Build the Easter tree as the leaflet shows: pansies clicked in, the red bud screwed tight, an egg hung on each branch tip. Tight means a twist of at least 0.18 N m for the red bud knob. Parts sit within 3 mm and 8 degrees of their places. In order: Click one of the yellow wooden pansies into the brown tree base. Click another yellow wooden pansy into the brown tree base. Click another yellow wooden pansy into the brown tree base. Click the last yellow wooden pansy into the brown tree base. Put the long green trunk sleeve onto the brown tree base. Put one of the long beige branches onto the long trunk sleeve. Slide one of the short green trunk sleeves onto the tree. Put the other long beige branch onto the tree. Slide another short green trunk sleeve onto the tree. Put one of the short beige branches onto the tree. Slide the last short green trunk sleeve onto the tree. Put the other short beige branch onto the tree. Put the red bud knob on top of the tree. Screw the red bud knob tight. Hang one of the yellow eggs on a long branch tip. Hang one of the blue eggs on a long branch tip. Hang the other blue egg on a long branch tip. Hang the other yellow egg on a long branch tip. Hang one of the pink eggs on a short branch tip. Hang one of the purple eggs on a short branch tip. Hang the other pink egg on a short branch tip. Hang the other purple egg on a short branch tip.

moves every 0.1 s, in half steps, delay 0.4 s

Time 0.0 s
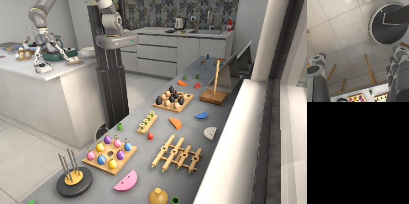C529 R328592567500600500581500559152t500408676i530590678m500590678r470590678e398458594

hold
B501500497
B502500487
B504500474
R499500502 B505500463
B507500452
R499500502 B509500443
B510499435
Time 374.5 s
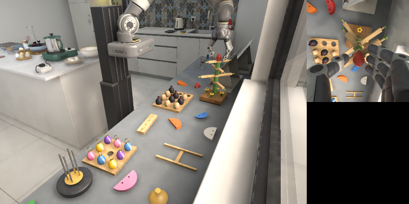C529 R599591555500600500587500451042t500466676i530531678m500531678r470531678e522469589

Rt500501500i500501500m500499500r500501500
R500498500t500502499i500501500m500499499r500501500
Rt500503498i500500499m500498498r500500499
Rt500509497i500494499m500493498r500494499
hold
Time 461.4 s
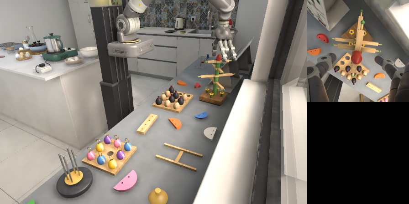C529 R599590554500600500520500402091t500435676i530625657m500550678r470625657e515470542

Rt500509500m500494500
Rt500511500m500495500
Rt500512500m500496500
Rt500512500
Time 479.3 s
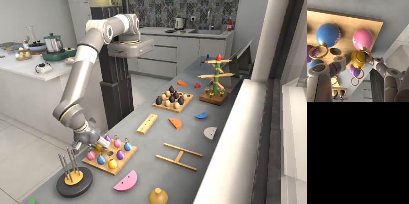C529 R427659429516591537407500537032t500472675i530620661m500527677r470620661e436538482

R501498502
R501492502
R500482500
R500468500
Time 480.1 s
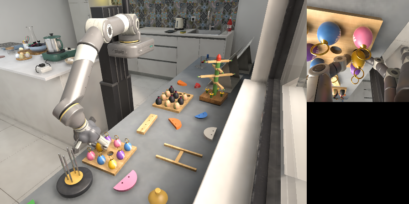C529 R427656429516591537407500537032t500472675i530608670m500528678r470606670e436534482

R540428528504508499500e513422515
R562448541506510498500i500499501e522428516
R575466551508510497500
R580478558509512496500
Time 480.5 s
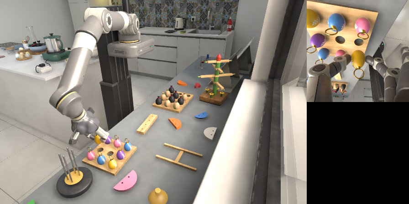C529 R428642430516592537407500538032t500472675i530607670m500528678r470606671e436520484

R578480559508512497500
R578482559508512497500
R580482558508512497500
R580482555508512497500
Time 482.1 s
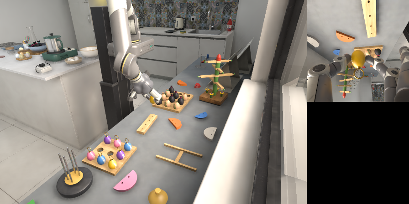C529 R496619476538581544427497569032t500472675i530606671m500528678r470605671e459480501

R574490567507516502500
R573494568506518505500
R571498569506518508500
R569504573507518510500
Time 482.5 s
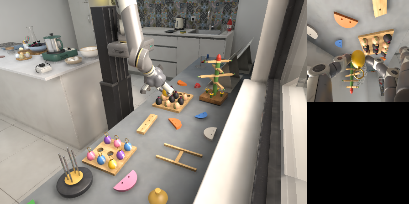C529 R513616489543579544435493576032t500472675i530605671m500527678r470605671e465475505

R565510574507518512500e540492520
R562512574507520512500
R559514573506520515500
R555514571506518515500
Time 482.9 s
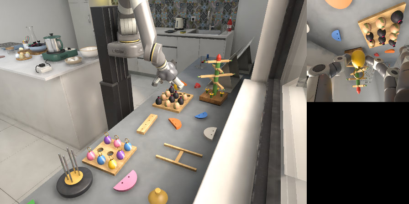C529 R532615506545579542448485584032t500472675i530605671m500527678r470605671e474471510

R551512566505518514500
R546512563505516514500
R544512560505514514500
R539514556503512510500e536504516
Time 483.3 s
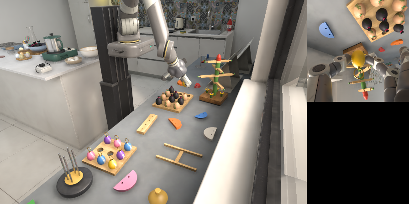C529 R545619522542582540463475590032t500472675i530605671m500527678r470605671e485471515

R534516552498510507500e524506509
R524518547492508503500e517506503
R518518539488506501500e508510491
R511516529488502501500e497512482
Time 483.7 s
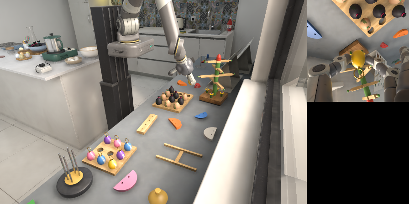C529 R554621534538584539475469592032t500472675i530605671m500527678r470605671e495471520

R504514519492500499500e486518471
R501514514493500498500e462536438
R499510516493500500500e438556409
R495512521494498502500e430580398
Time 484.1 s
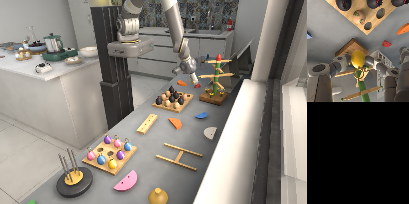C529 R559625543537587532481474595032t500472675i530605671m500527678r470605671e497473519

R504510519492500499500e434594404
R511506514492502496500e455580432
R510504510492502496500e479554461
R504506509e493534480
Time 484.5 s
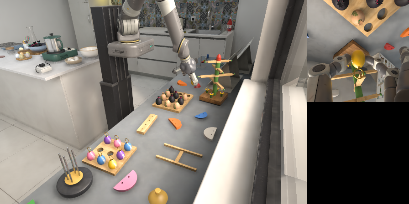C529 R559629548536589526481480596032t500472675i530605671m500527678r470605671e486485502

R502504506496500498500
hold
hold
hold
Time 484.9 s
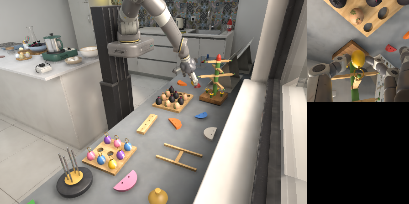C529 R561630550538590521481485597032t500472675i530605671m500527678r470605671e480498492

R507502502
R512502503
R517500503
R518498501
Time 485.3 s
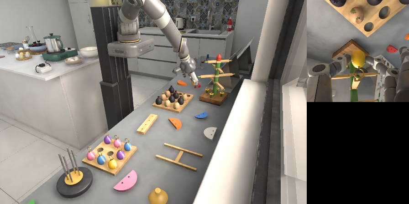C529 R561630551539590520481487597032t500472675i530605671m500527678r470605671e480499491

R517498503
R517500503
R518500501
R516500501
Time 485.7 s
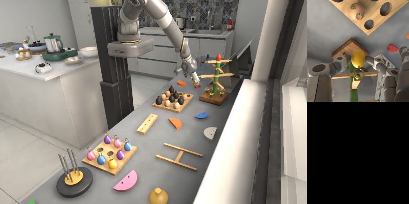C529 R565631551539590520481487597032t500472675i530605671m500527678r470605671e483499492

R511500502
R508500501
R506502501
R503504500
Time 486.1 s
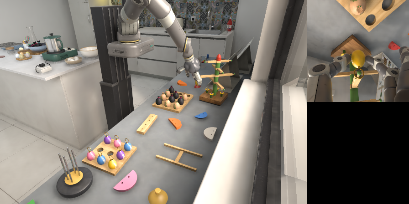C529 R568631551539590520481487597032t500472675i530605671m500527678r470605671e487499494

R502506499
R500506500
hold
R500500500
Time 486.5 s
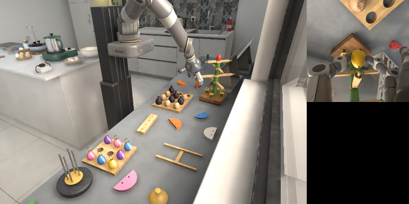C529 R570631552539590520481487597032t500472675i530605671m500527678r470605671e488499494

hold
hold
Rm500497499
Rt500501500m500499500
R500502500t500499500m500501500
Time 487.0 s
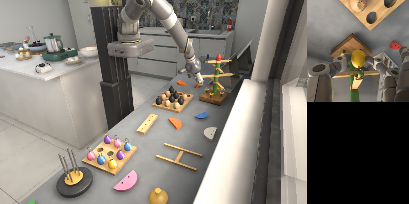C529 R570632552539590520481487597032t500472675i530605671m500527678r470605671e488500493

Rt500497500m500502500
Rt500496500m500503500
Rt500495500m500504500
Rt500491500i500509494m500507500r500509494
Rt500492500i500514490m500507500r500514490
Ri500514490m500505500r500515489
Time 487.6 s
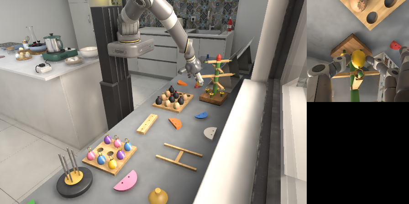C529 R570632551539590520481487597036t500470676i530605671m500530678r470605671e488501493

Ri500511491r500512491
Rt500498500i500507494r500507494
Rr500504497
Ri500503498r500501499
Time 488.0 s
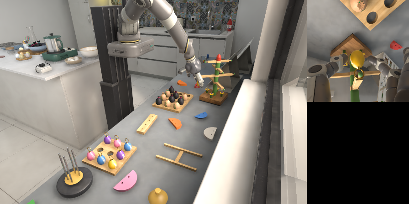C529 R570632551539590520481487597052t500462676i530619662m500537678r470618662e488501493

Rr500504496
Rr500503498
Rr500503498
Rr500502498
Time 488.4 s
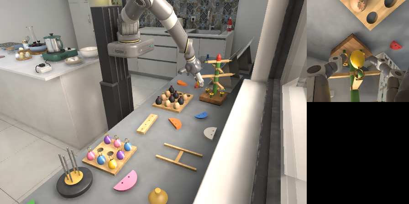C529 R570632551539590520481487597053t500461676i530624657m500537678r470623659e488501493

R498500501
R493498500
R484494499
R472490496
R461486491
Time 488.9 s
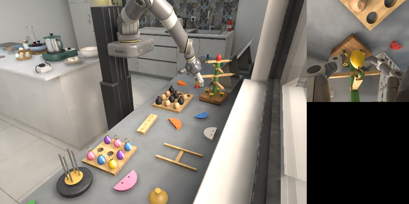C529 R570632552539590520481487597053t500460676i530625657m500537678r470624658e488501493

R458476476501500492500r500503497
R462468458503500483500
R467460438502496479500
R473460426501490477500
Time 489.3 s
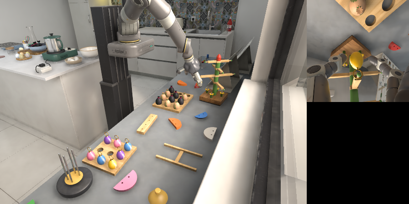C529 R564630551539590520481487597053t500460676i530624657m500537678r470623659e483498493

R474472435498486484500
R472482446495482494500
R473486450493482500500
R468484444491478502500
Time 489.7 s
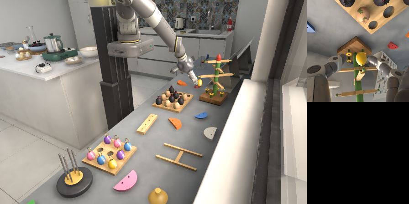C529 R557623540549584521478489597054t500460676i530624657m500537678r470622659e460493492

R458482429490472503500e551426576
R447480422488468504500e535448561
R446482423486466505500e523466545
R452486431488466507500e516480528
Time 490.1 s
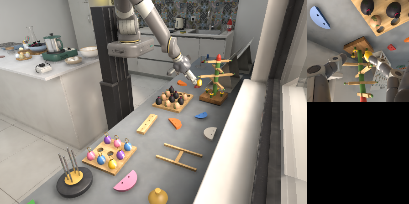C529 R551619529550583525464494593054t500460676i530624657m500537678r470622659e467475506

R453492440489466508500
R457496445489466508500
R460498450488466507500
R461500454489464508500
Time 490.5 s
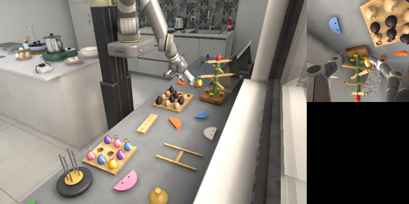C529 R539615512542586528443501582054t500460676i530624657m500537678r470622659e472466516

R461502457489464508500
R462504458489466508500
R462502458489466508500
R462500458489464508500
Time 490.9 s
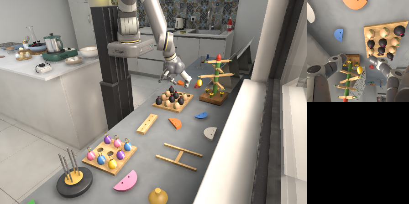C529 R529613501530591530423504564054t500460676i530624657m500537678r470622659e474466517

R462500458490464507500e501506494
R463502460490466507500e500506493
R462502461489466508500e504502495
R463500463489466508500e506502498
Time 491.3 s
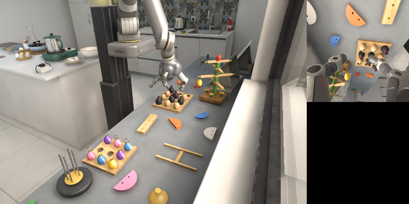C529 R520614492517594529409503541054t500460676i530624657m500537678r470622659e475466517

R464500462490466507500
R463502460490466507500
R462502458489466508500
R462502461489466508500
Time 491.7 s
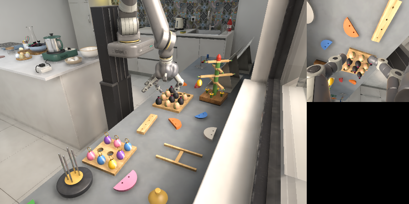C529 R511614483504597524401501515054t500460676i530624657m500537678r470622659e475467515

R463502463490466507500
R460504460493464508500
R461506457494464509500
R458506454497466510500
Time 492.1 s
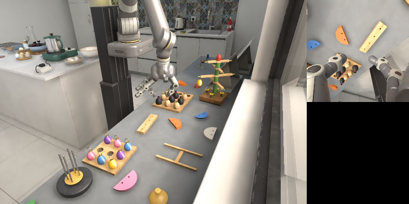C529 R502614474494598517401495489054t500460676i530624657m500537678r470622659e476468515

R454506454499466508500e490514480
R452510456502464509500e488518477
R455514456504464509500
R457516455506466511500
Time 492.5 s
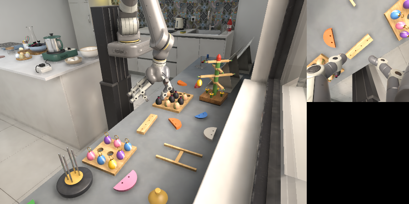C529 R492615464483598509409488459054t500460676i530624657m500537678r470622659e476470513

R457516455507466510500
R456516453508468511500
R454516452508468511500
R456518453508466511500
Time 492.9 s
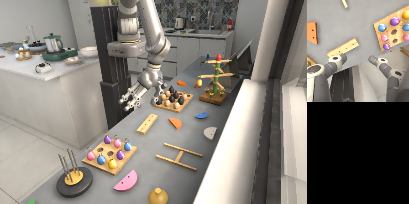C529 R482618455476597506423485438054t500460676i530624657m500537678r470622659e474475507

R454518457508466511500
R452518458508466511500e489532476
R450518455508466511500
R450518455508466511500
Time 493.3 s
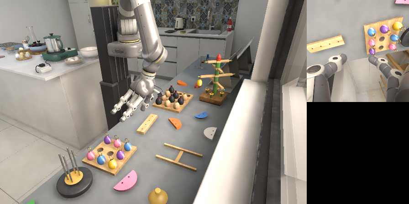C529 R472621444467594506442485420054t500460676i530624657m500537678r470622659e473482501

R452516456508466511500
R452516456508468511500
R452514456508466511500
R452516458509466508500
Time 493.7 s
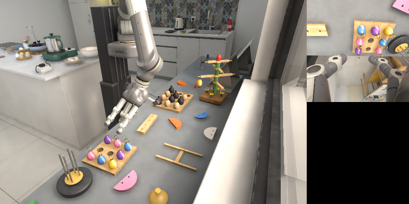C529 R461625435458591503466488407054t500460676i530624657m500537678r470622659e471489495

R453518460509468508500
R456520458507470510500
R462528458504474509500
R466534463502482506500
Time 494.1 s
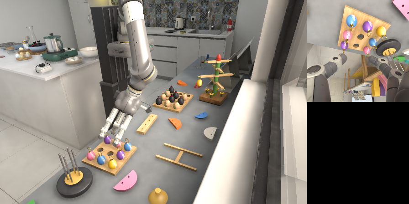C529 R450629425451587498493494400054t500460676i530624657m500537678r470622659e469496491

R472540469502492503500e485544479
R479538475e484542482
R487534482498498501500
R492524489497498500500
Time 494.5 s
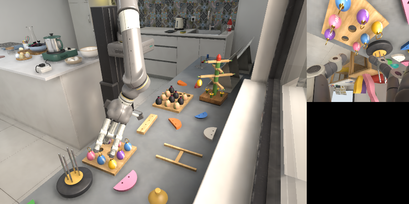C529 R440634416447584493514500401054t500460676i530624657m500537678r470622659e468504487

R494514492
hold
R499502498
R500500500
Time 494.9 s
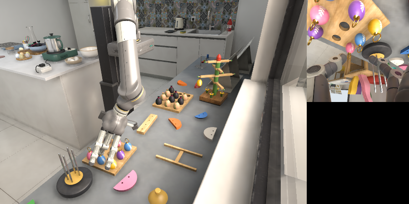C529 R436642411446584492516501401054t500460676i530624657m500537678r470622659e466512484

hold
Rm500499500r500502498
R500502500t500501500m500498500
R500506500t500504500i500497503m500494499r500499500
